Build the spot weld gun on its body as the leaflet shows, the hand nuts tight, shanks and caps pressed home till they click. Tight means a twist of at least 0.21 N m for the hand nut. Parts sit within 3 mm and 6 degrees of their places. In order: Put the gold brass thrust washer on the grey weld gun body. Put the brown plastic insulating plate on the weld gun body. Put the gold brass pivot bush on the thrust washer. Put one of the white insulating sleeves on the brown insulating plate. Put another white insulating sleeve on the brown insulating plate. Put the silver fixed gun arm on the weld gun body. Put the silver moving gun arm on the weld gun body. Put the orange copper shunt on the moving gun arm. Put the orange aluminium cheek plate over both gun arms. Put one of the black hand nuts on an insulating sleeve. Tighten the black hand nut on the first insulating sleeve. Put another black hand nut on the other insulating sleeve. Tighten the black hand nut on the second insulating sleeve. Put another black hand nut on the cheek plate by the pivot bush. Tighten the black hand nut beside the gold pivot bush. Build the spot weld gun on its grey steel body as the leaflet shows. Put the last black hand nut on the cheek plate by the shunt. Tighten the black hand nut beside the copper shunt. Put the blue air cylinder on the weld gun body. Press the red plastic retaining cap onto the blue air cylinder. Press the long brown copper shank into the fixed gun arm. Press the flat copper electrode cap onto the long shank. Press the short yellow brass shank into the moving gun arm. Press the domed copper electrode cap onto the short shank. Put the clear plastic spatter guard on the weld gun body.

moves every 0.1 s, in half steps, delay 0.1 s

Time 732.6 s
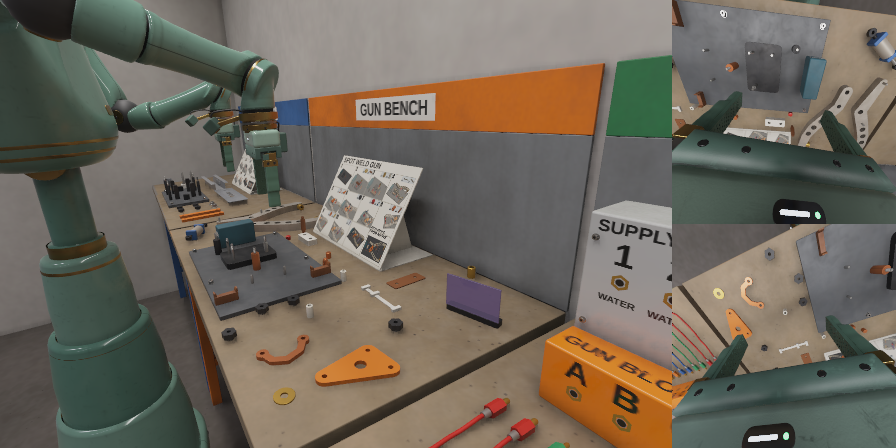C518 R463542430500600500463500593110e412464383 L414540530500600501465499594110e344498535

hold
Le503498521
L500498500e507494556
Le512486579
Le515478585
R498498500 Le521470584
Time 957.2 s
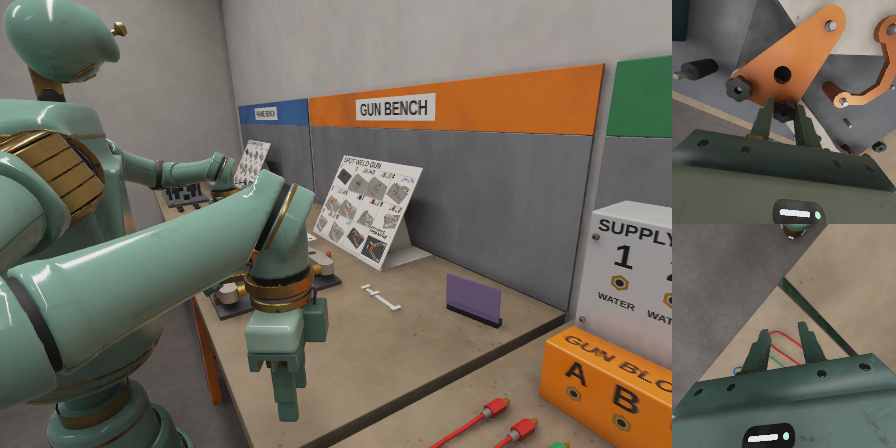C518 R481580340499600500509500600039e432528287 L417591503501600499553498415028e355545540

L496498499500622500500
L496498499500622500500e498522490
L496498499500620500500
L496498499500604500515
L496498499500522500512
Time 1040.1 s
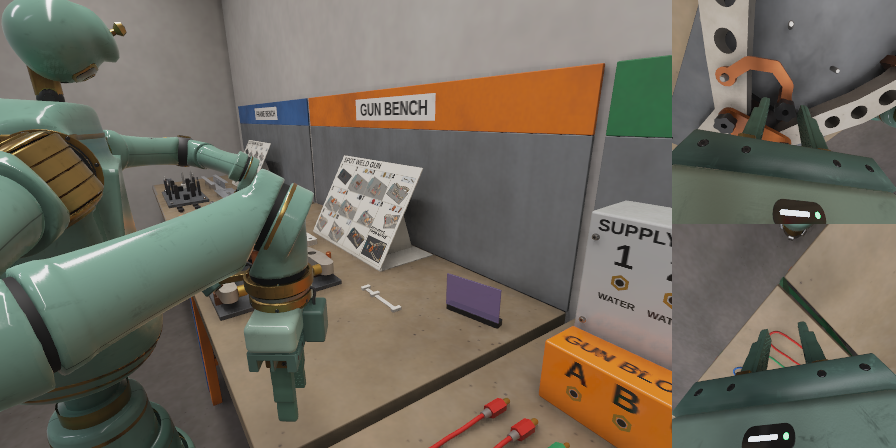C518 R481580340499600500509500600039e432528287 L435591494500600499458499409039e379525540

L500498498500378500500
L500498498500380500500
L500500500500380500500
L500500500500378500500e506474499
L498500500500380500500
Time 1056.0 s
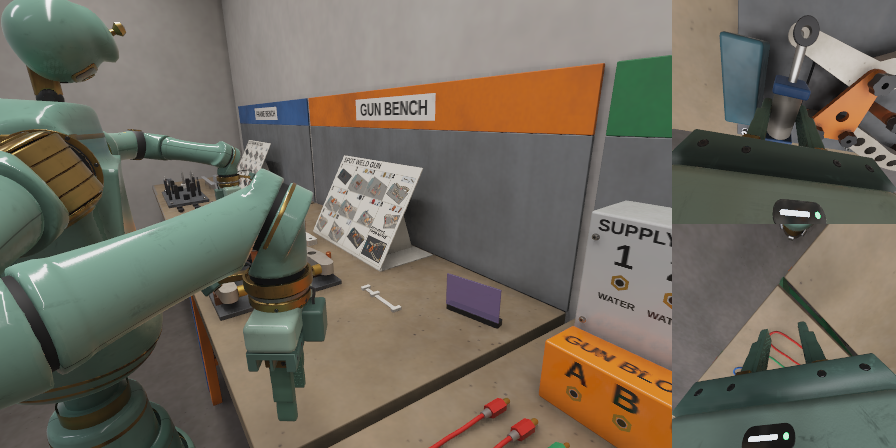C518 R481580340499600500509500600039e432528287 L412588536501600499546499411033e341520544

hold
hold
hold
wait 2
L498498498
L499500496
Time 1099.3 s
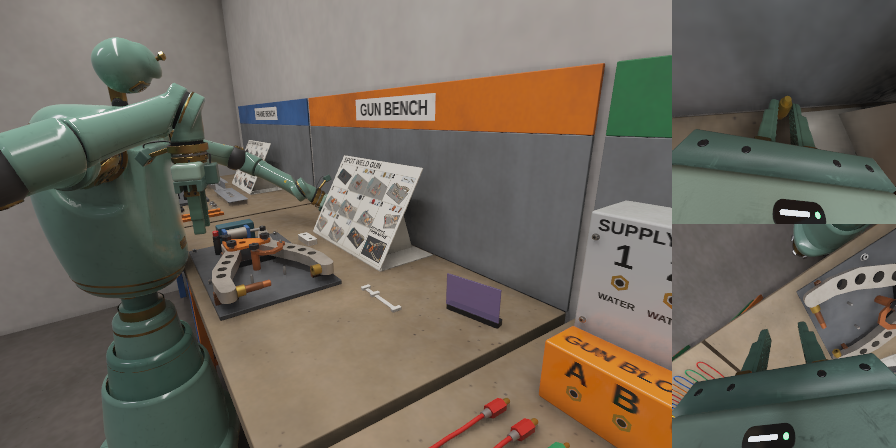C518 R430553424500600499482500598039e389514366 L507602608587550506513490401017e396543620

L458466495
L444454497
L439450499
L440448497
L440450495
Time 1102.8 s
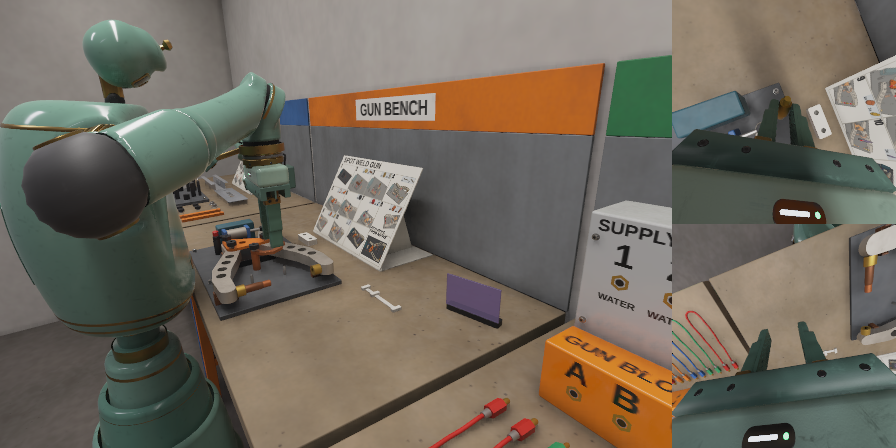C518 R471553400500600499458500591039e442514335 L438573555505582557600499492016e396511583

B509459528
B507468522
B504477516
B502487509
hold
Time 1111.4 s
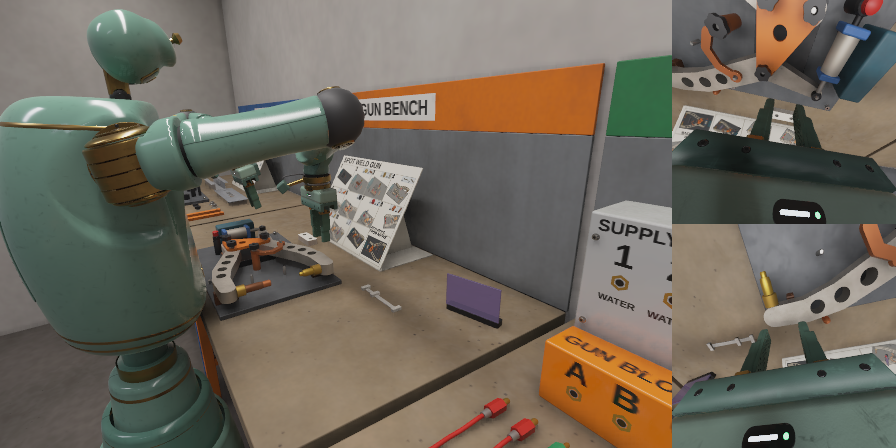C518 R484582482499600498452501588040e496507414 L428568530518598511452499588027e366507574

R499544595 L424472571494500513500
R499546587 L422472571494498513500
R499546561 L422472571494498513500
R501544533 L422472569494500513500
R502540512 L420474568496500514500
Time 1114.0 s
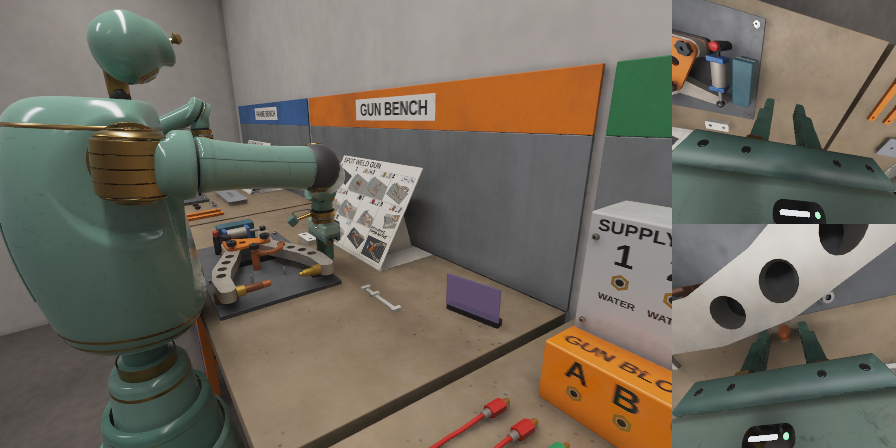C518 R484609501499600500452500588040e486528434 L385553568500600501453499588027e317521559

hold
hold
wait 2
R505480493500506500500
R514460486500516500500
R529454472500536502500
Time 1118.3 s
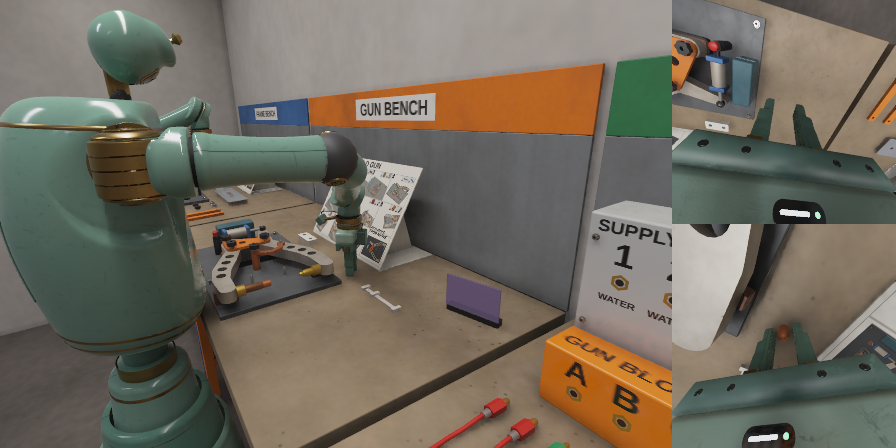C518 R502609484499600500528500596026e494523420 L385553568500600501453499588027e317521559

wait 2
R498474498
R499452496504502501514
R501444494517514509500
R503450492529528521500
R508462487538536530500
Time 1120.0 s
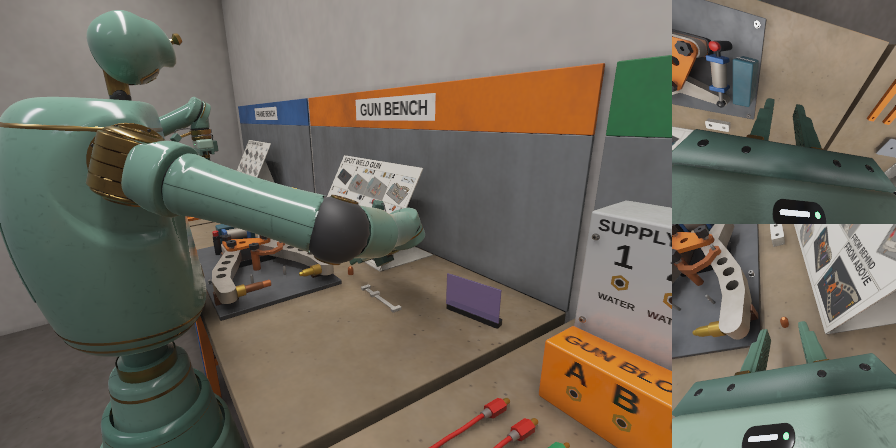C518 R506597475459555573587498549040e493545376 L385553568500600501453499588027e317521559

R492528515e488536514
R494516509e493520509
R498506502e497508504
hold
hold
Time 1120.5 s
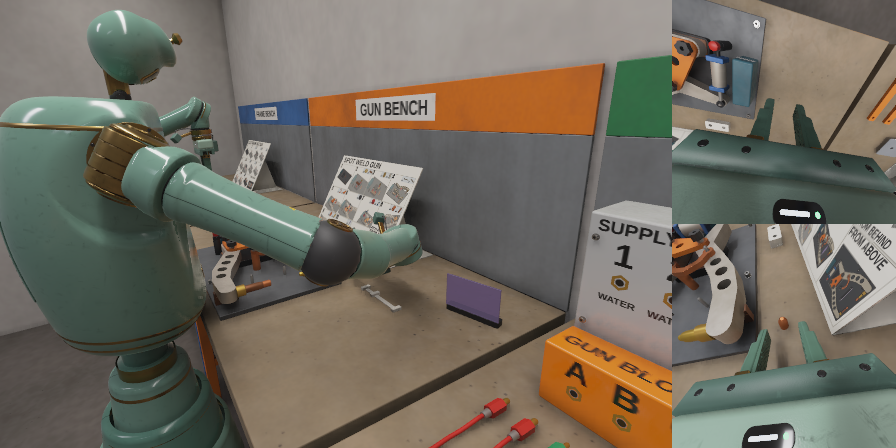C518 R505602477459552575588500548040e491550378 L385553568500600501453499588027e317521559

hold
R490510513
R482518525
R479522531
R481522531
R484518526
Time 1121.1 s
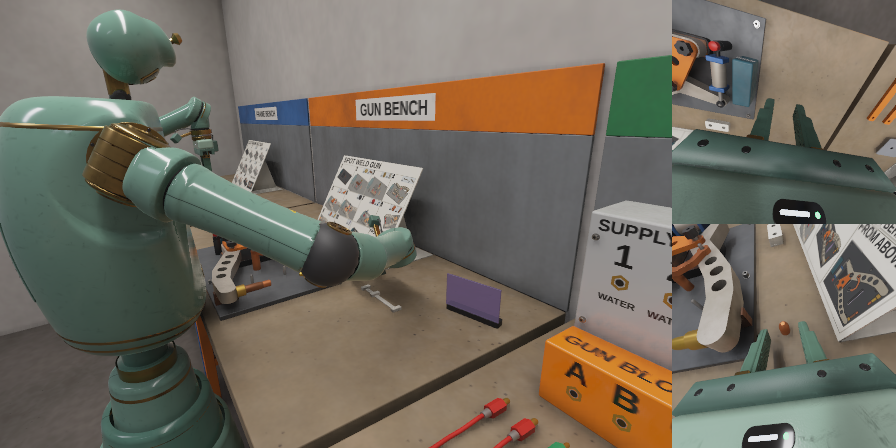C518 R501605483459552575587500549040e491553383 L385553568500600501453499588027e317521559

R491512517
R497506508
hold
hold
R500498500498500500460
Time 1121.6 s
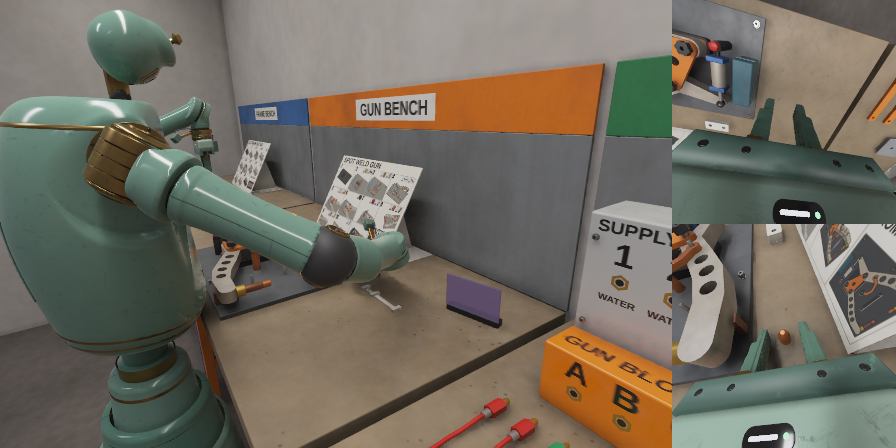C518 R500608486459552575588500548040e490554385 L385553568500600501453499588027e317521559

hold
hold
R498500498
hold
hold
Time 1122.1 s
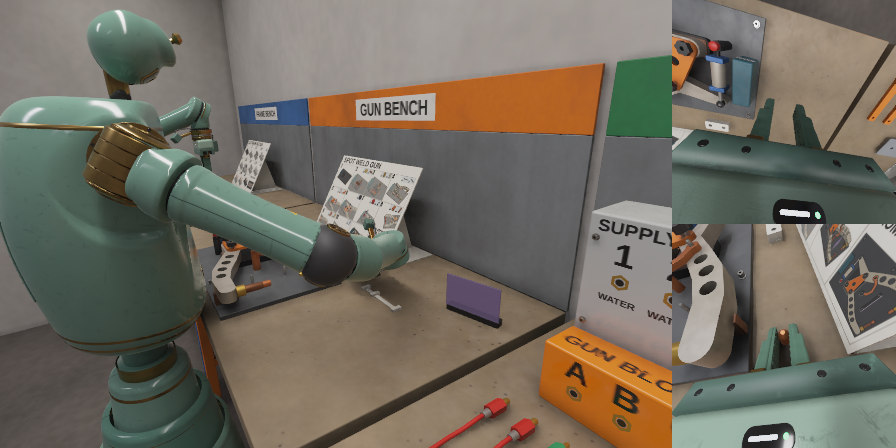C518 R500608486459553574588500548015e490554385 L385553568500600501453499588027e317521559

hold
R498474498501500496500
R498450498500496488500
R495438493499488465500
R492436489497480445500
R482442483494476436500
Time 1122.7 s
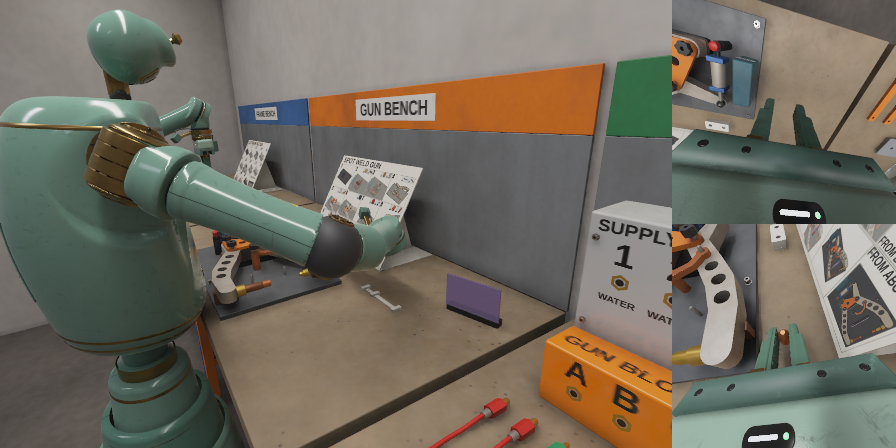C518 R499598485465560572583485553015e494544379 L385553568500600501453499588027e317521559

R473450480492474436500
R464462474490470438500
R458472471487468439500
R452486468483468439500
R450494468481466440500
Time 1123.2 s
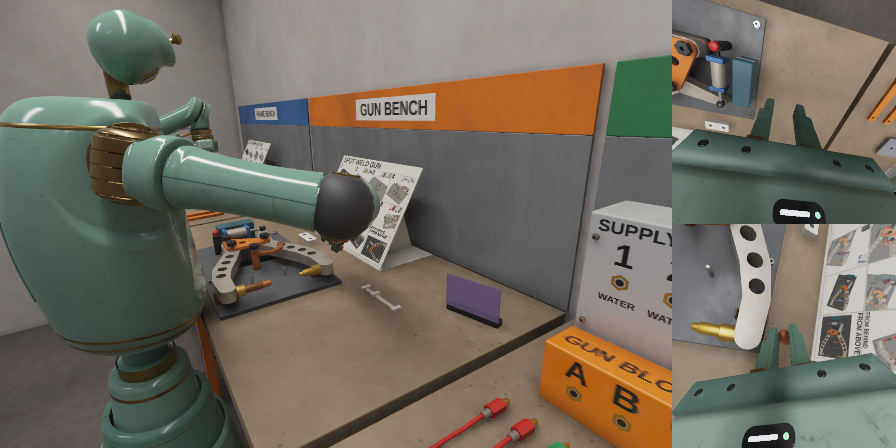C518 R491587478490579560546450574015e497530374 L385553568500600501453499588027e317521559

R450500470479464442500
R450506470476464444500
R452510468472464445500
R453512466470464447500
R455512467466464448500e509476584
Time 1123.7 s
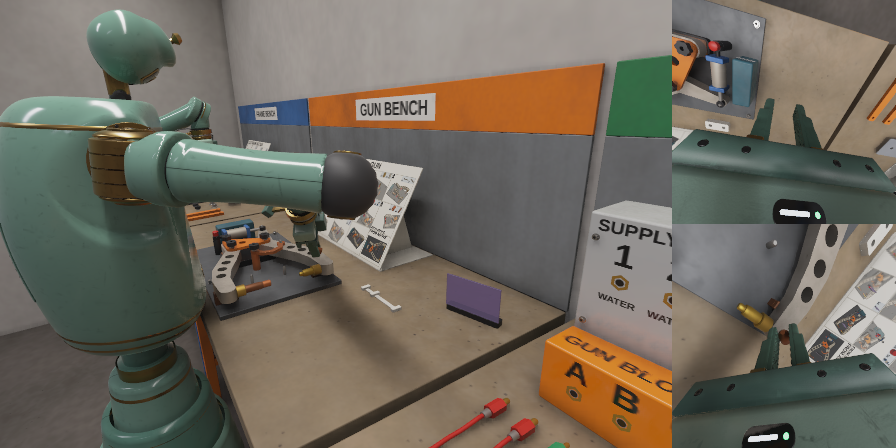C518 R478588470518588544492457590015e499525384 L385553568500600501453499588027e317521559

R453514466463464450500e504474602
R449518464463466454500
R449522464464470460500
R465530476474480474500
R485536492488490488500
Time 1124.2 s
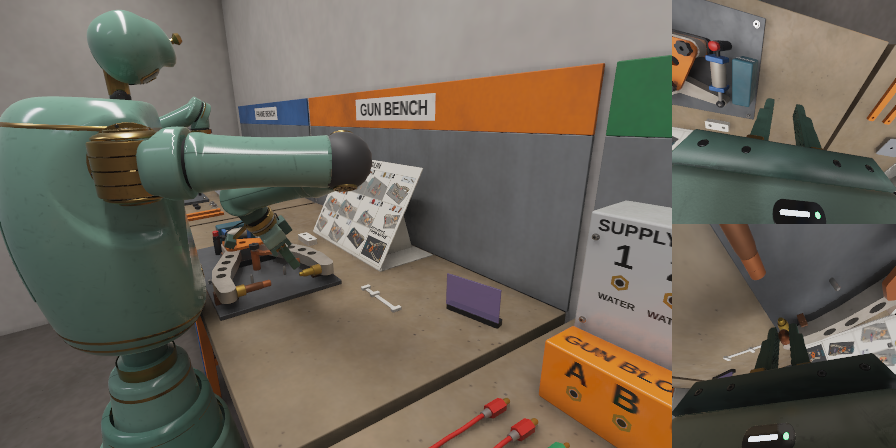C518 R465592461544586527453496588015e498522410 L385553568500600502453499588027e317521559

R502538500e494544501
R510534504498500498500e496552485
R506520503e498536488
R502506500
hold
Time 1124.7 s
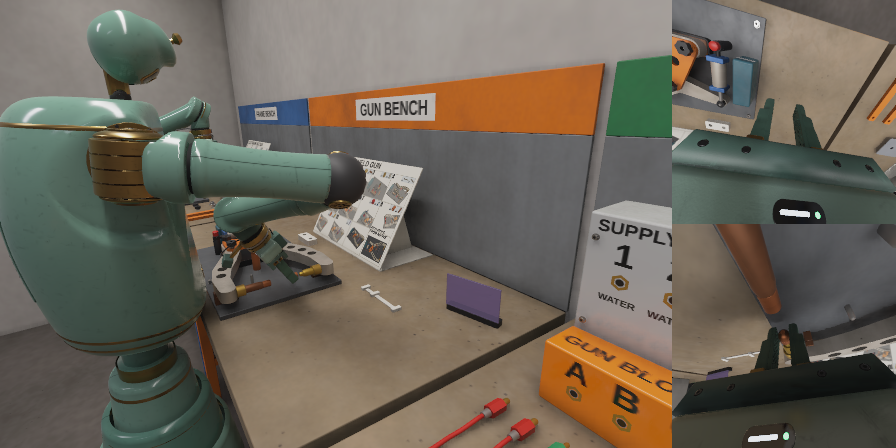C518 R466600461546585525451500587015e497531409 L385553568500600501453499588027e317521559

hold
hold
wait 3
R502498502
R504500503
R504500503
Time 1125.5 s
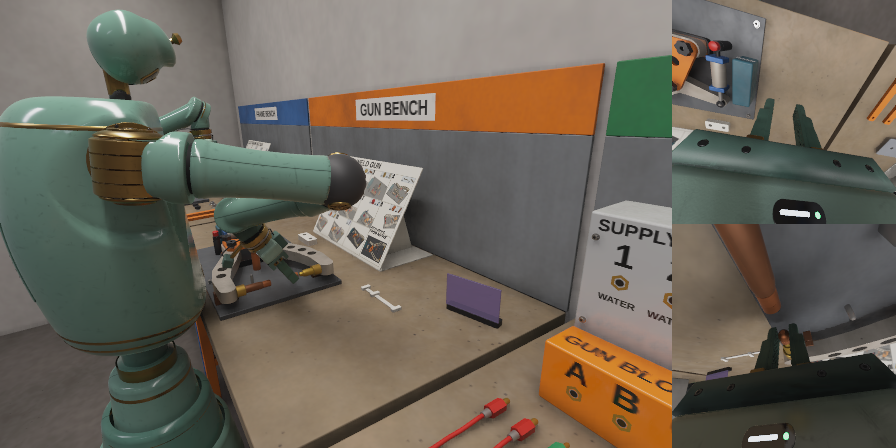C518 R466600461546585525452500587015e497531409 L385553568500600501453499588027e317521559

R506500503
R507500505
R509500506
R509498506
R511498506
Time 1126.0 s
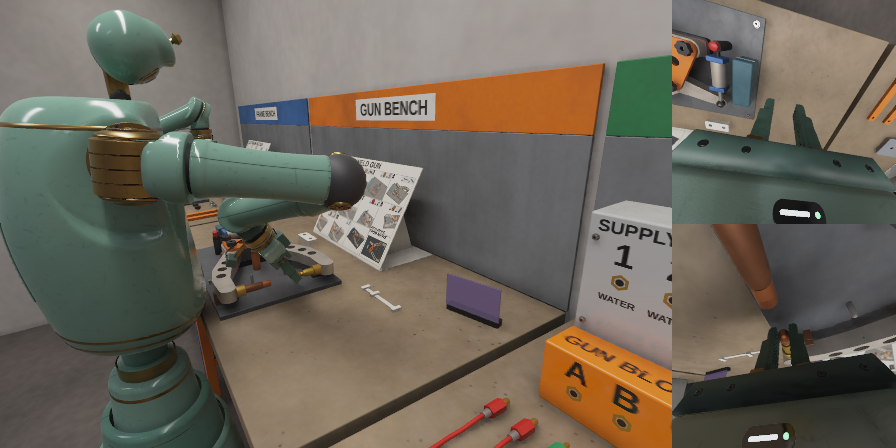C518 R468600462546585525452501587015e497530408 L384553568500600502453499588027e317521559

R511500506
R509500506
R511500506
R515500508
R519500509
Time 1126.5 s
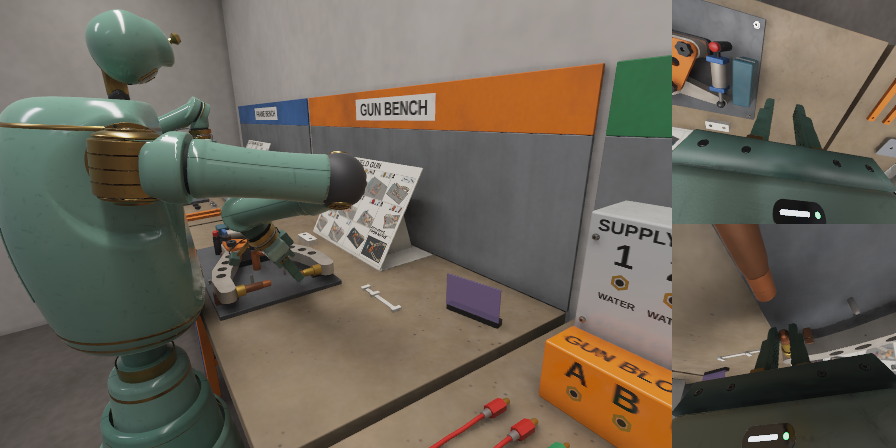C518 R469600463545586525451500587015e497530406 L384553567500600502453499588027e317521559

R520500511
R502500500500500498500
R498500500
hold
hold
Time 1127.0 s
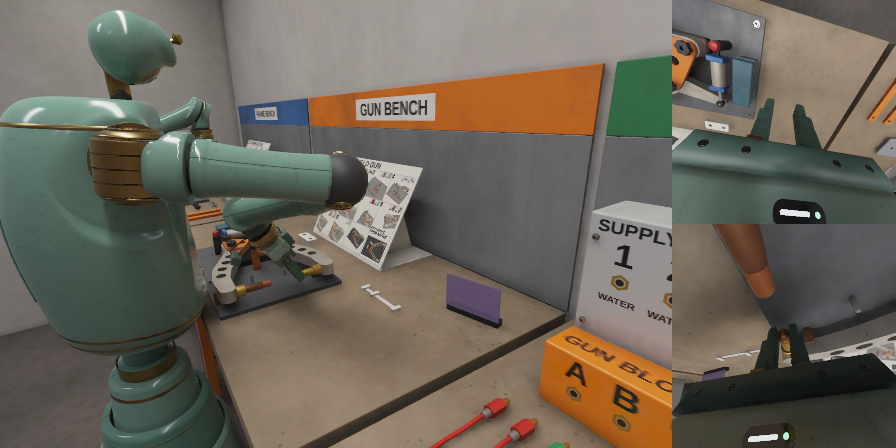C518 R470600463546585525451501587015e497530407 L385553568500600501453499588027e317521559

hold
hold
R500500500502500500515
R500500500502500500511
hold
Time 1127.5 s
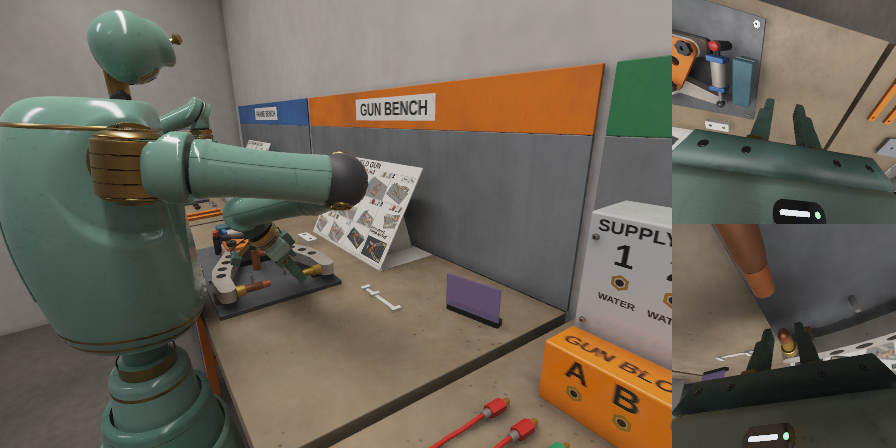C518 R470600463546585525451500587029e497530406 L385553568500600501453499588027e317521559

hold
hold
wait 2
R490476496
R483452491500500500510
R489434482
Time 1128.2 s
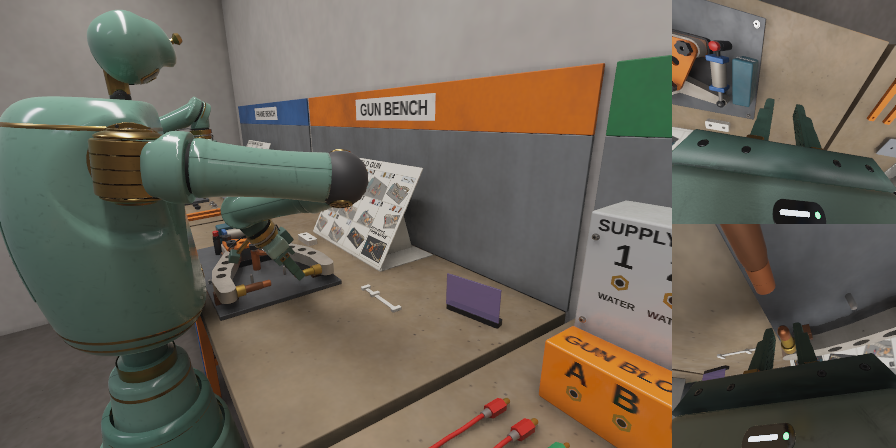C518 R468595462545585526451500587036e498527407 L385553568500600501453499588027e317521559

R504428474502504502500
R542442466503514509500
R577462461506524515500
R597474461507532521500
R602478459508536524500
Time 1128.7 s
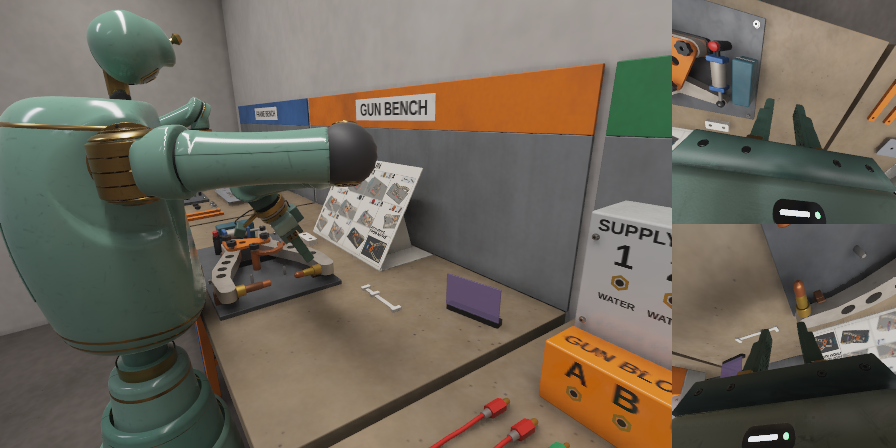C518 R482582454540589522466492594036e500517385 L385553568500600501453499588027e317521559

R599480461508540524500
R595482460506542523500
R595482460504542523500
R597484461504542523500
R597484463504542523500
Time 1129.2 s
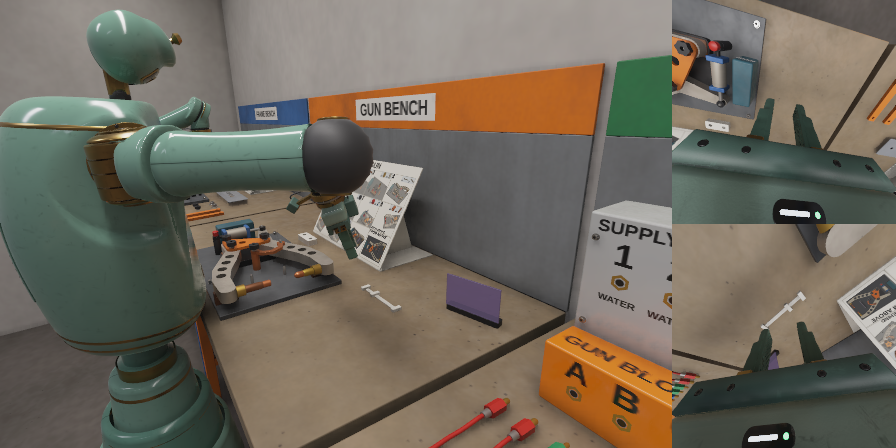C518 R505578444528595515502484599036e496515366 L385553568500600501453499588027e317521559

R595484462503542521500
R595484464499544520500
R595486464497544520500
R597488465497544518500
R597492463495544517500
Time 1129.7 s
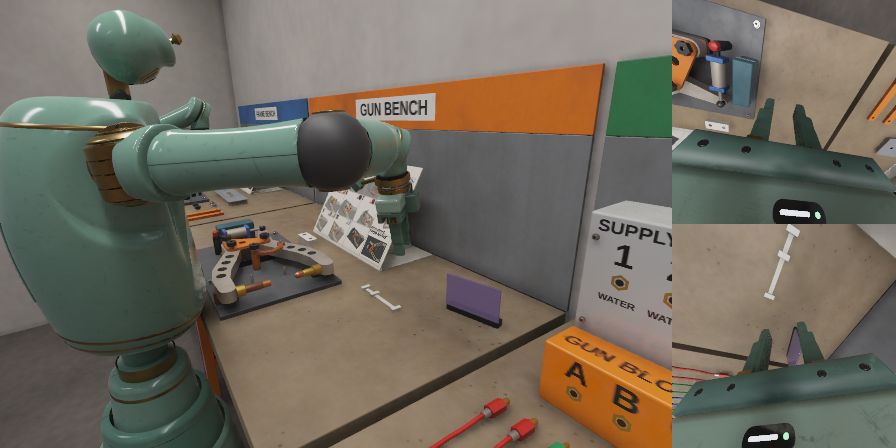C518 R531574435512599507544488589036e495513364 L385553568500600502453499588027e317521559

R598494459496542515500
R600498459494540513500
R595506462494530509500
R584518469495520505500
R550534479
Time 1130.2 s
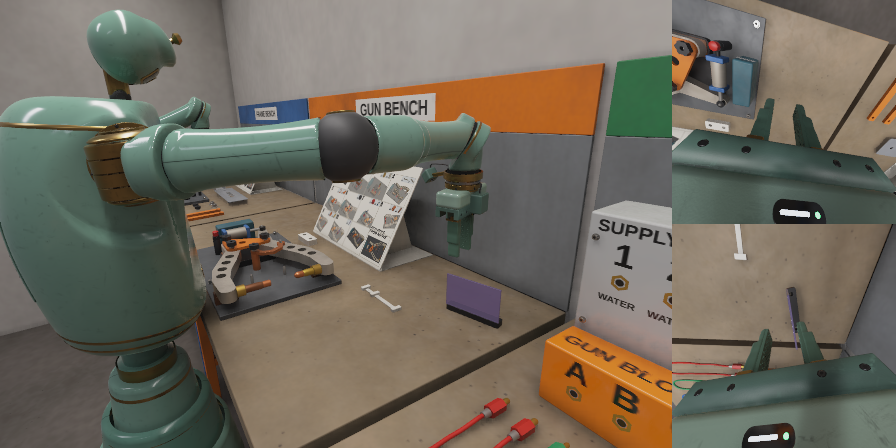C518 R559575424499600501573500568036e500515383 L385553568500600502453499588027e317521559

R517544493
R502544498498500498500
R498538500
R498522502
hold
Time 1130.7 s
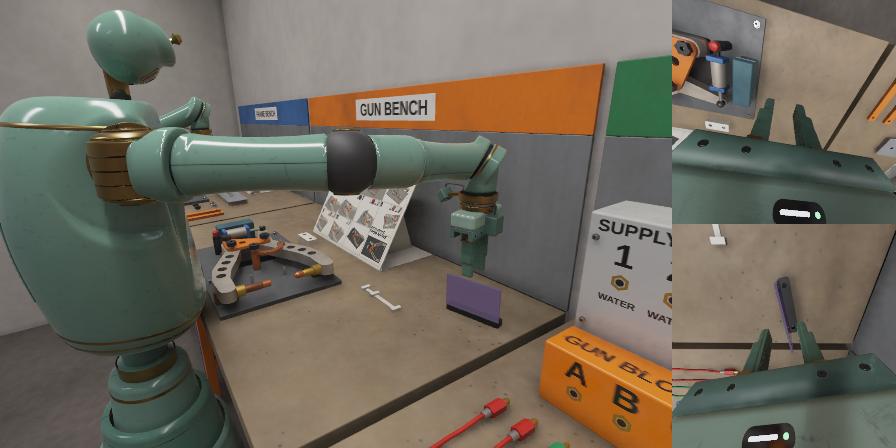C518 R561584423499600500574500567036e500520386 L385553568500600501453499588027e317521559

R500500500
hold
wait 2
R500518500
R502536500
R502546500
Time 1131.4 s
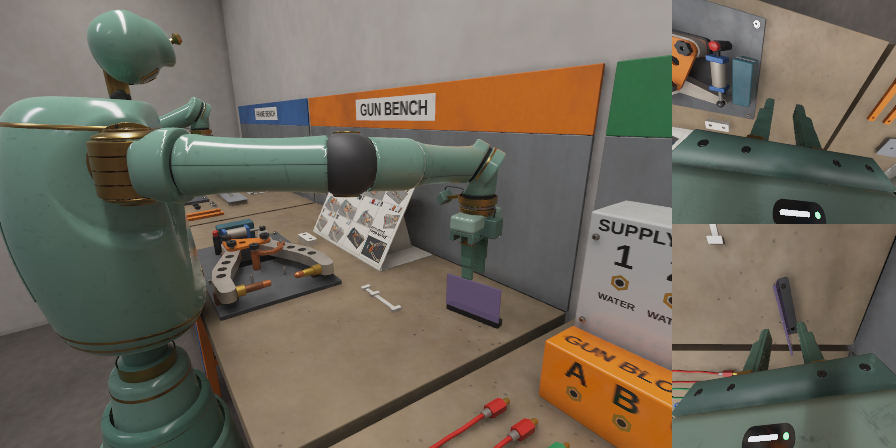C518 R561587423499600500574500567036e500522387 L384553568500600501453499588027e317521559

R502544500
R500534502
R500520500
hold
hold
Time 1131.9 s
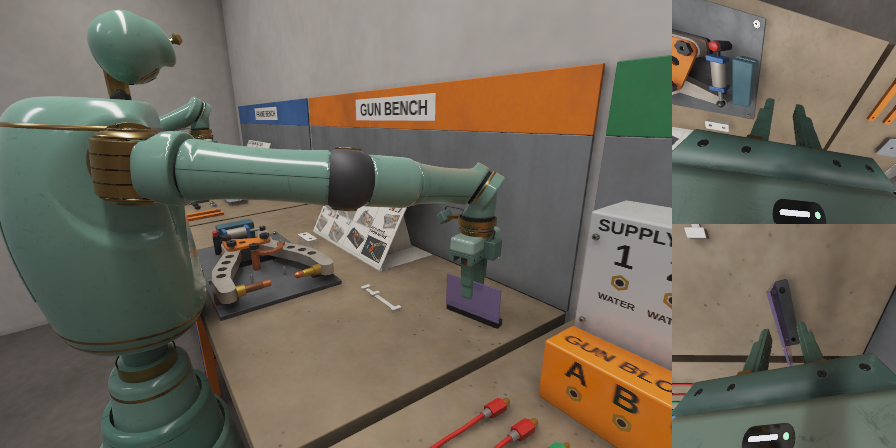C518 R561596423499600500574500567036e499527390 L385553568500600501453499588027e317521559

hold
R500500500500500500464
hold
hold
hold
hold
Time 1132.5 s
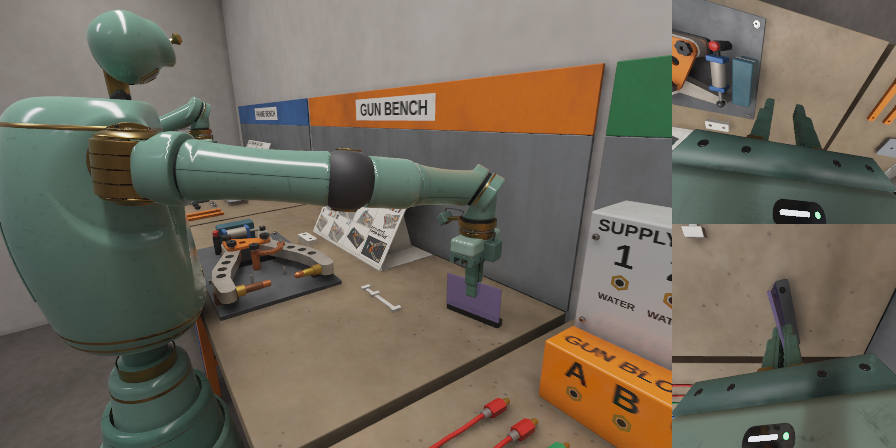C518 R562596423499600500574500567003e499527390 L385553568500600501453499588027e317521559

hold
hold
hold
R498496498
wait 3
R493474505500498500500
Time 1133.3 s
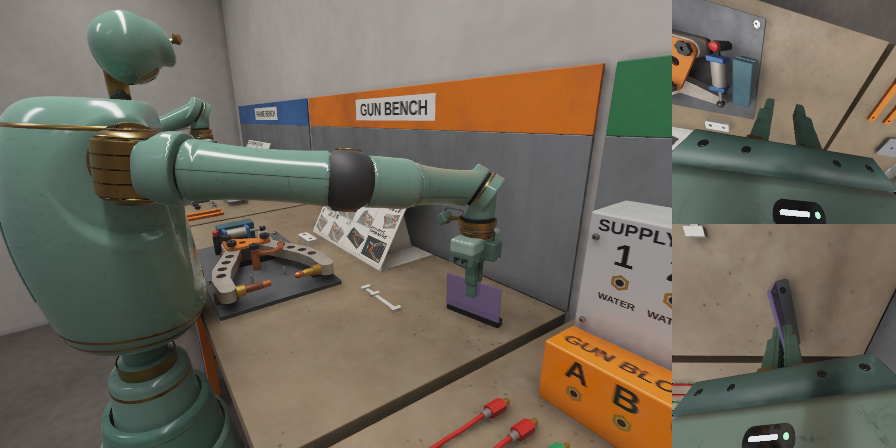C518 R561596423499600500574500567004e499526389 L385553568500600501453499588027e317521559

R482450511500496500500e502462474
R456440519500492500500e499454453
R429446529500484500500
R411458537500474500500
R406470542500468502500
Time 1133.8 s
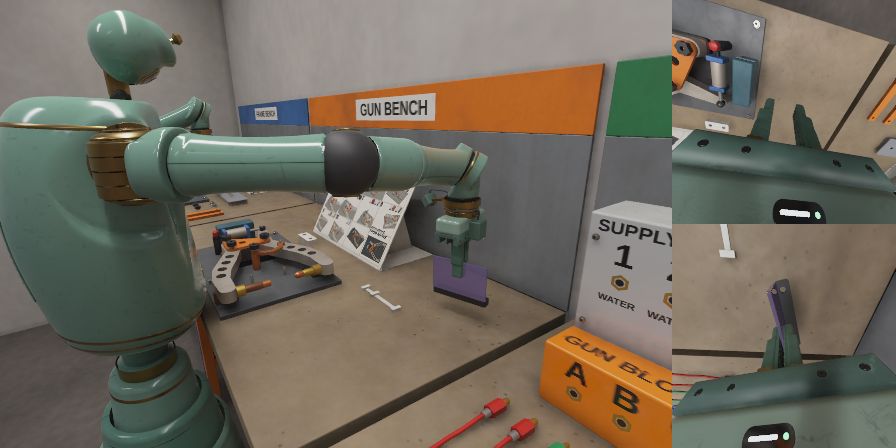C518 R553585427501600500569500572004e499518380 L385553568500600501453499588027e317521559

R404480544500466502500
R404488542500464502500
R402492541500464502500
R402492543500464502500
R404492546500464502500
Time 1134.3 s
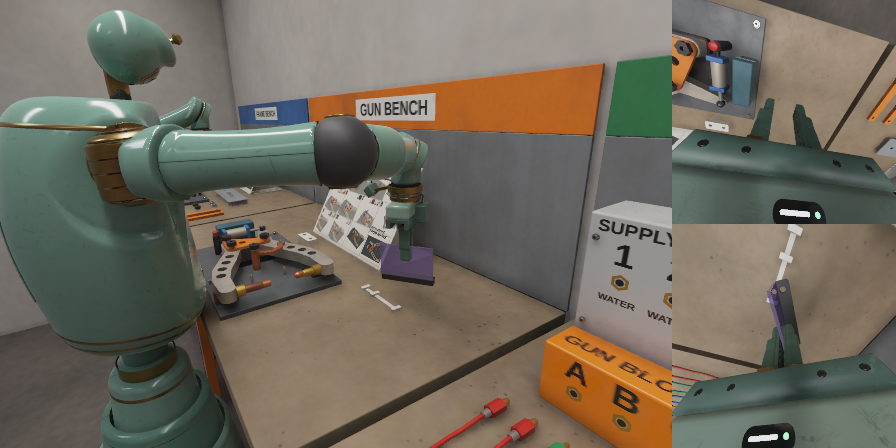C518 R525580439501600500540500591004e498514374 L385553568500600501453499588027e317521559

R403492548500464502500
R403492548502464502500
R401490547502462502500
R402490545500462502500
R402490543500464502500
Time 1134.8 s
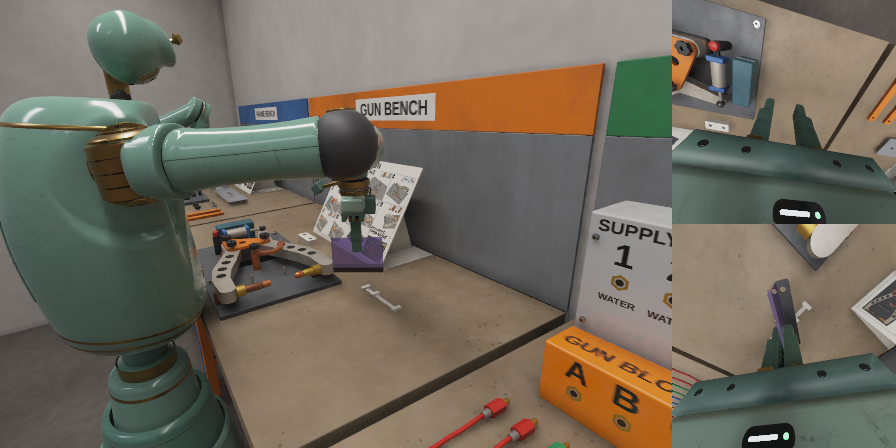C518 R500578452500600500507500600004e499512382 L385553568500600501453499588027e317521559

R402490543500464502500
R402490543500464502500
R404492544500464500500
R406492544502464500500
R406494544502466502500
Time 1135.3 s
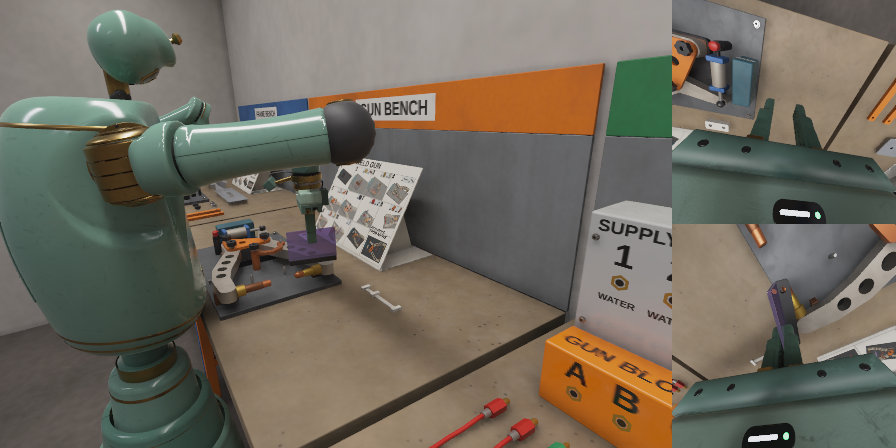C518 R474576463500600499474501596004e499509399 L385553568500600502453499588027e317521559

R406498542500468502500
R408506542500474500500
R415512539502484500500
R441522527502492500500
R469530515e491530529
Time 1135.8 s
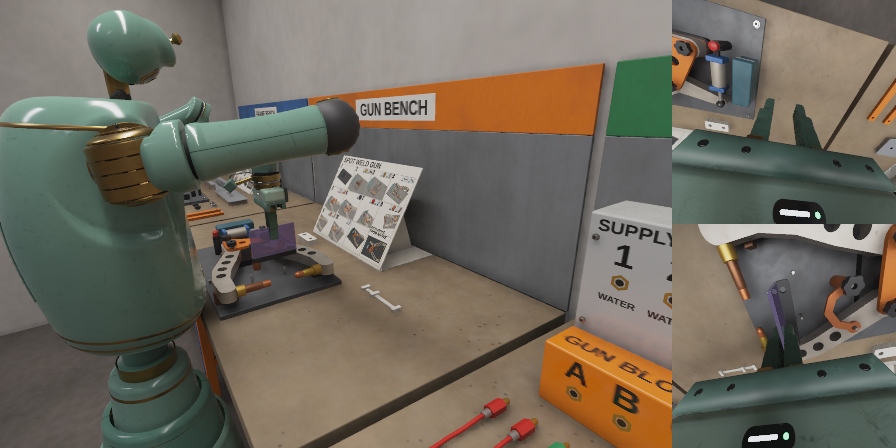C518 R450578474500600499453500588004e494510420 L384553568500600501453499588027e317521559

R489536504
R498534500
R502520498500500500500
hold
R500498500
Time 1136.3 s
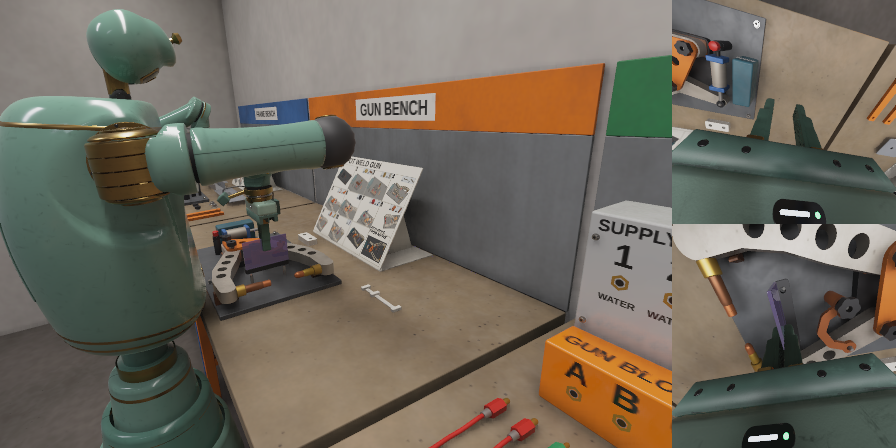C518 R448585476500600500452500588004e493516422 L385553568500600501453499588027e317521559

hold
R500498500
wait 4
R500502500500500502500
R500504502498498502500
R500504502
R498504502500500500500
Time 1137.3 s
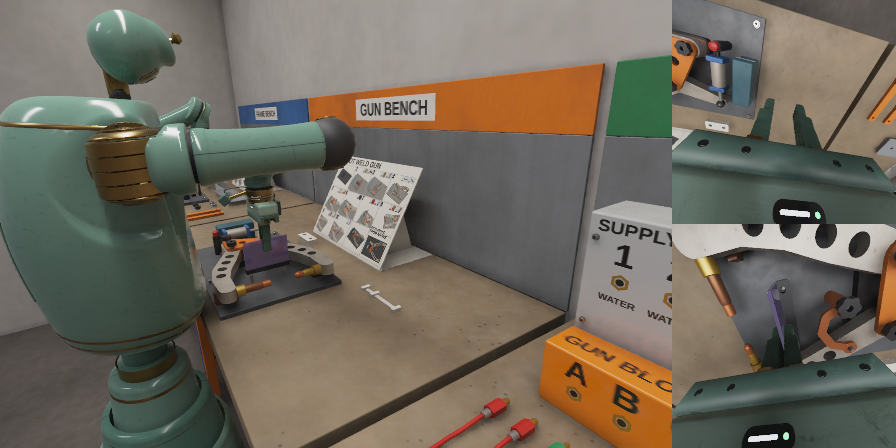C518 R448586476499600499451501587004e493516422 L385553568500600501453499588027e317521559

R498506500
R498508500
R498510500
R498510500
R498508500
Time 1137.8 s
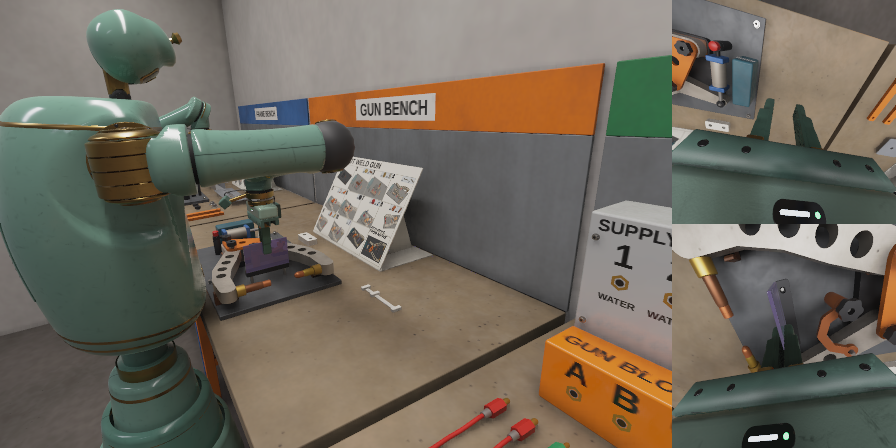C518 R448588476499600499452501588004e493518423 L385553568500600501453499588027e317521559

R498508500
R498508500
R498510500
R498510500
R498508500
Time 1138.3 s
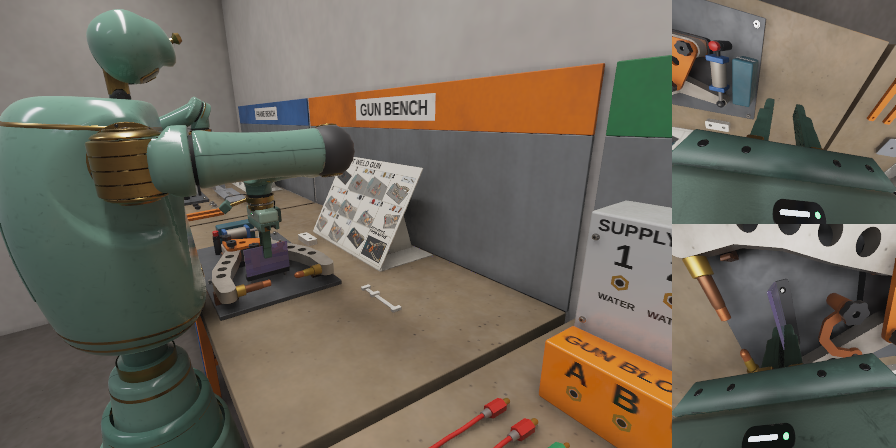C518 R448591476499600499452501588004e493520423 L385553568500600501453499588027e317521559

R498508500
R498508500
R498508500
R496508499
hold
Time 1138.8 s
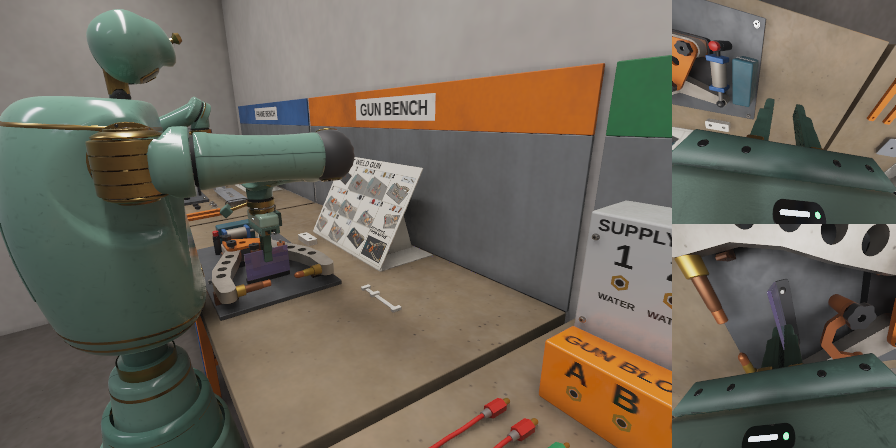C518 R448593476500600499452501588004e493521423 L385553568500600501453499588027e317521559

R500498500500500500500
R498498500
hold
hold
hold
hold
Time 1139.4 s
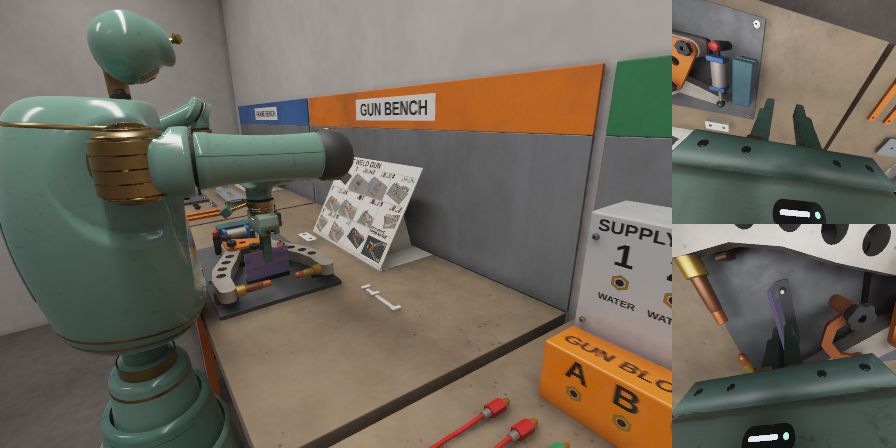C518 R448593476500600499452501588004e493521423 L385553568500600501453499588027e317521559

R498500500500500502514
R498500500500500502510
hold
hold
hold
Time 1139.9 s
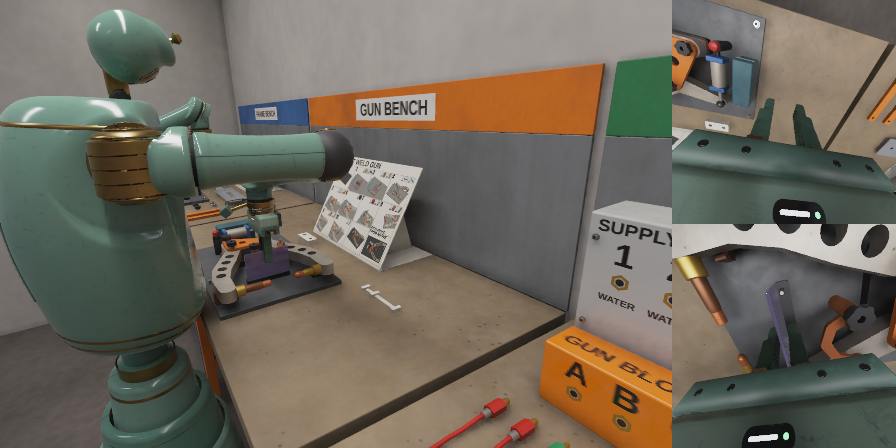C518 R448594476499600498452501588014e493521423 L385553568500600501453499588027e317521559

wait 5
R500476498
R500450498
R503428492
R509420481500500500540
R524424453500500500540
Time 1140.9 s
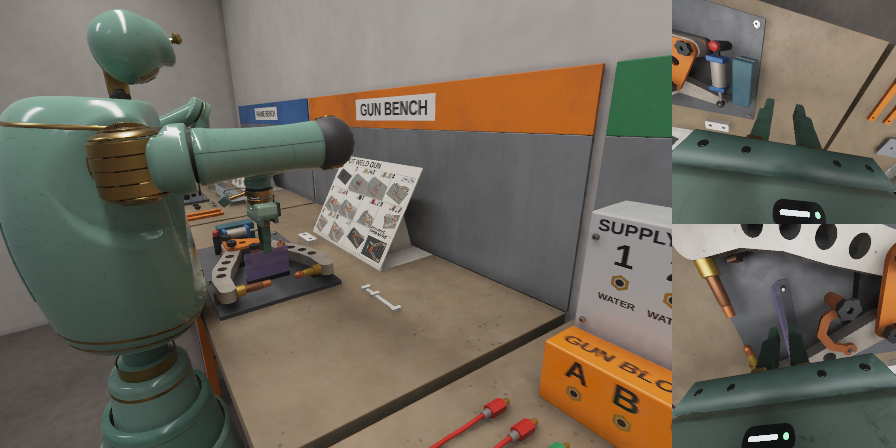C518 R448584476499600499452501588014e493514422 L385553568500600501453499588027e317521559

R538432427500500500540e522454412
R546440414500500500526e521466394
R548448410e514472387
R549454408
R546458410
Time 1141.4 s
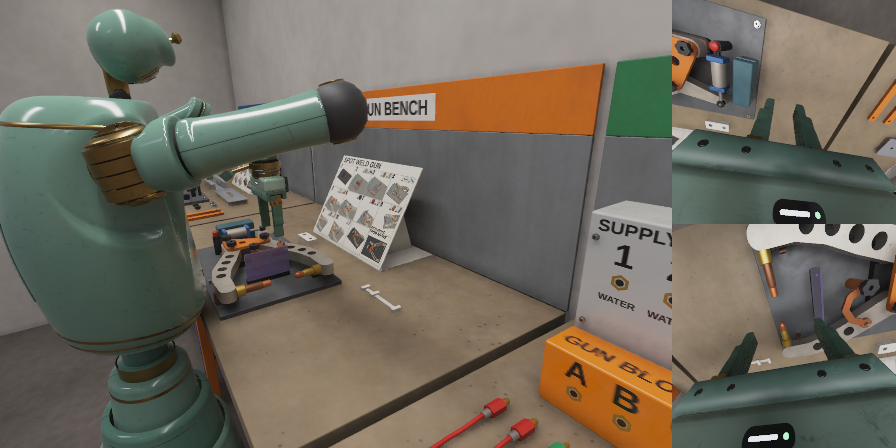C518 R458567458499600500452500588080e498502399 L385553568500600501453499588027e317521559

R540464425
R529472444
R517484470
hold
hold
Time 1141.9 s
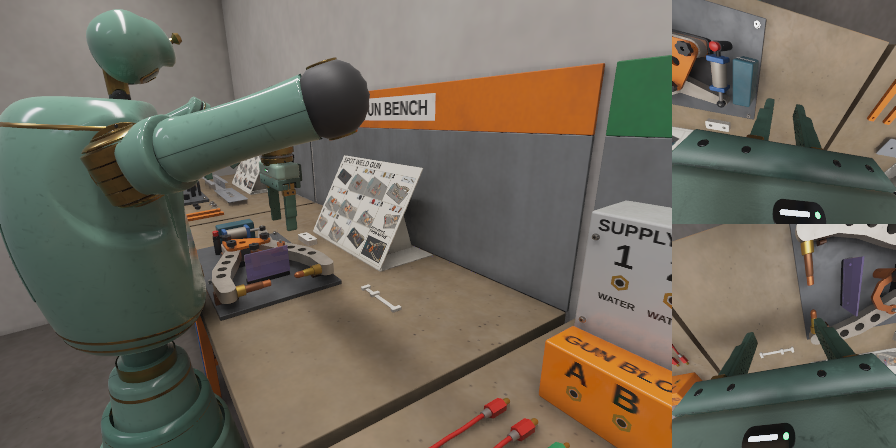C518 R467558441499600500452500588080e496498375 L385553568500600501453499588027e317521559

hold
hold
hold
hold
hold
